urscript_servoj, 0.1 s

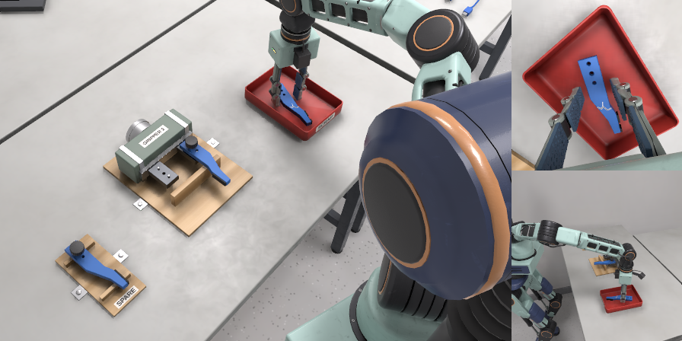R joints 47 69 56 69 -56 69 -164, 619 -207 881, 0 0 -100, -13 -99 0, 46. Torso joints 385. Base. Camera -110 398 1845, 48 -35 -81, -53 -84 5
servoj([0.8171, 1.2052, 0.9691, 1.2033, -0.9716, 1.1976, -2.8600])
rq_move(170)
set_torso([0.385])
set_base([0.000, 0.000, 0.0000])

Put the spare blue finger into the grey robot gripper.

servoj([0.8178, 1.1853, 0.9767, 1.2040, -0.9587, 1.2139, -2.8621])
